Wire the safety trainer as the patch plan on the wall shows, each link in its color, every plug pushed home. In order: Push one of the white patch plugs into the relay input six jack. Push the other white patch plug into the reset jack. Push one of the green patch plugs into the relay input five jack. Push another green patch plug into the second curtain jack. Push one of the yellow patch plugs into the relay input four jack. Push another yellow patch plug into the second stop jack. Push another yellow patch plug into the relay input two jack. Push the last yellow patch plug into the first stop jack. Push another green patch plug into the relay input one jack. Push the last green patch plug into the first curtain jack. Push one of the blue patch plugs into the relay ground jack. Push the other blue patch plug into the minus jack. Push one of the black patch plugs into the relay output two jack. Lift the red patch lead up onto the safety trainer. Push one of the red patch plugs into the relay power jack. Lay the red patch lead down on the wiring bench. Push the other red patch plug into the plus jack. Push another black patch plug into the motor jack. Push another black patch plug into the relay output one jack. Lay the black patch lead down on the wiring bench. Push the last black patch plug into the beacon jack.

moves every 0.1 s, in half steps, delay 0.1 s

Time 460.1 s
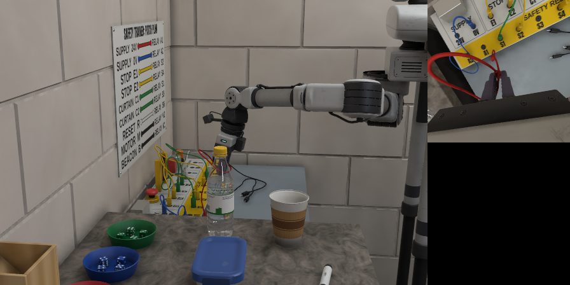C514 R503621622473596508532501595012e588555561

R408570481512476557500
R431586489510482544500e500600491
R460586498506490526500
R483572502502496513500
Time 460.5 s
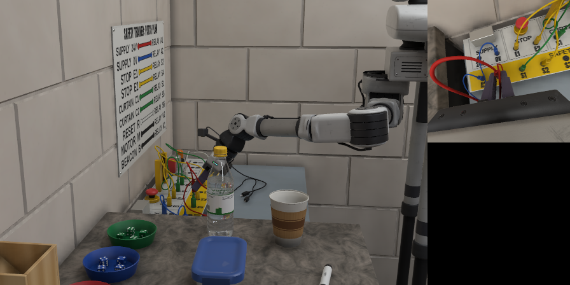C514 R484632618438578509515500599012e591573557

R495556504
R501534503
hold
hold
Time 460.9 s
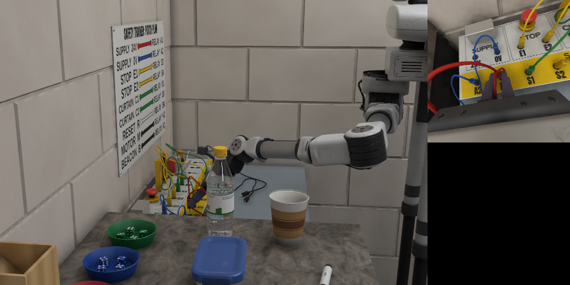C514 R482643618434574509513500599012e591583558

hold
R501502503
R498502504
R497504505
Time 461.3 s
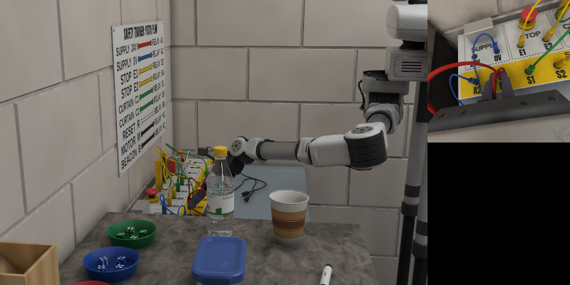C514 R482644618434574509513500599012e591583558

R497508505
R498512504
R500512500
R500512500
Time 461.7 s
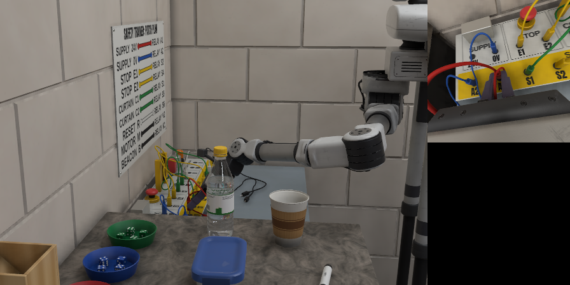C514 R482645619434574509514500599012e590585558

R499512502e497500501
R499514502
R499516502
R500516500
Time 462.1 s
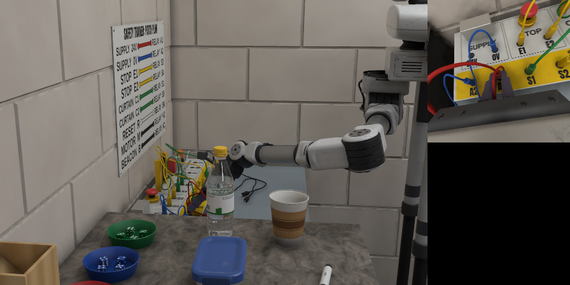C514 R482647619434574509513500599012e590585558

R500520500
R499522502
R499524502
R499524502
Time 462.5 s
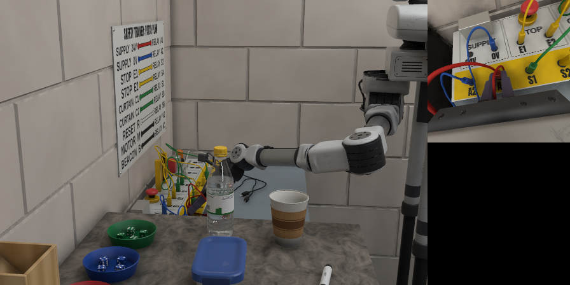C514 R482648619433574509514500599012e590587558

R499528502
R499532502
R497504501499500497500
hold
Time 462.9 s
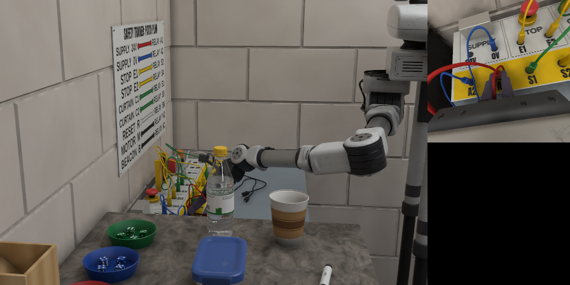C514 R482648619432573509514500599012e590588558

hold
hold
hold
hold
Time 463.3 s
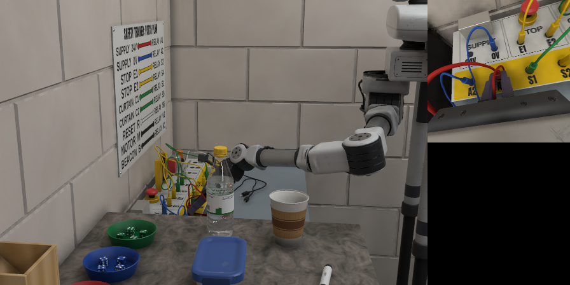C514 R482648619433574509513500599012e590587558

R500502500
hold
hold
hold
R500500500
hold
hold
hold
R500500500500500500522
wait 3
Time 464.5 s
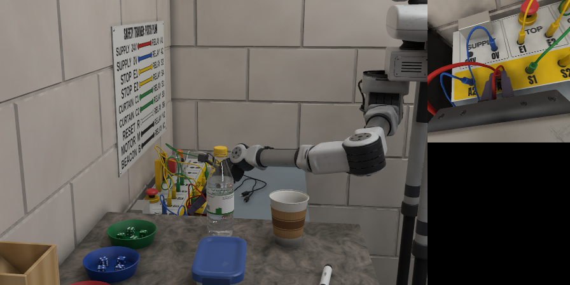C514 R482648619433574509513500599014e590587558

hold
hold
hold
R506496501
R513490501499500497500
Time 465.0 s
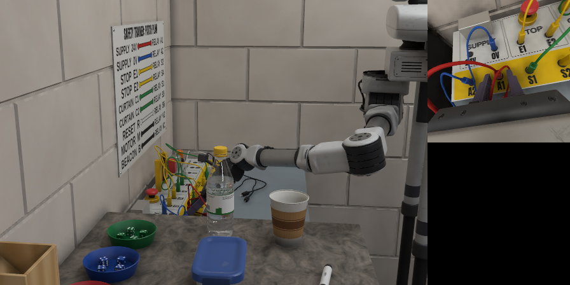C514 R482648619433574509513500599034e590587558

R523476499
R533462498
R542452494
R548448492e542460482
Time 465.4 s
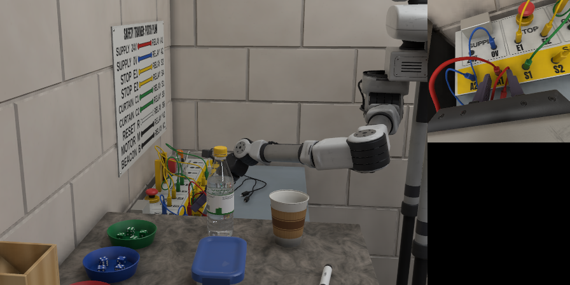C514 R486644619434574509513501599034e593584557

R545450493e541460484
R542456494e536464488
R531466497
R522476498
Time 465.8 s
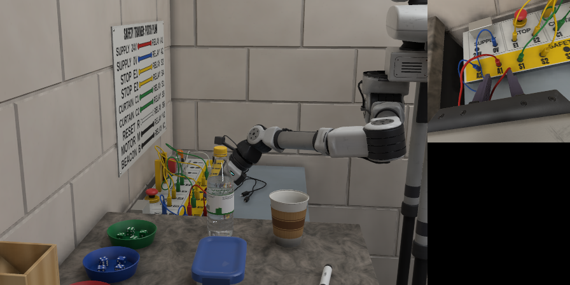C514 R495634618434574508513501599034e601577553

R510486499
hold
hold
hold
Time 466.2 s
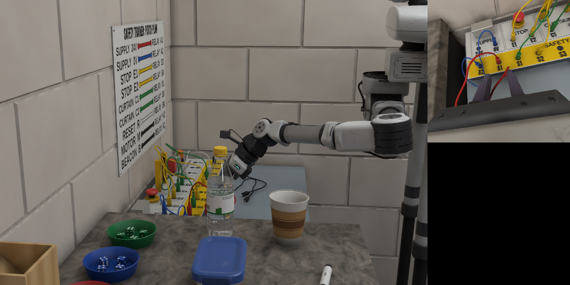C514 R498630617434574509514501599034e604574553

hold
hold
hold
hold
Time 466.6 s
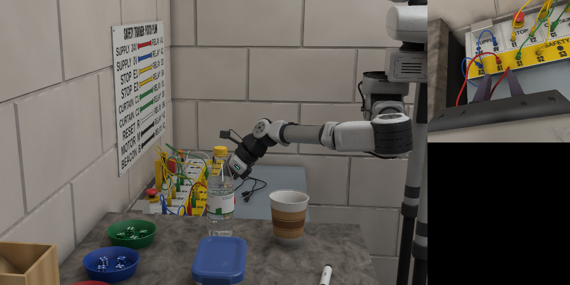C514 R498630617434574509514501599034e604574553

R500500500500500500490
R500500500500500500490
R500500500500500500490
hold
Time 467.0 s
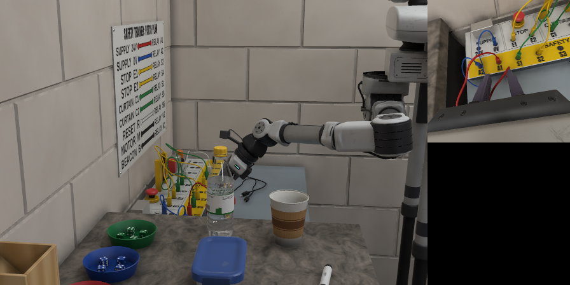C514 R498631617434574509514501599034e604574553

R500500500500500500490
R500500500500500500490
R500500500500500500490
hold
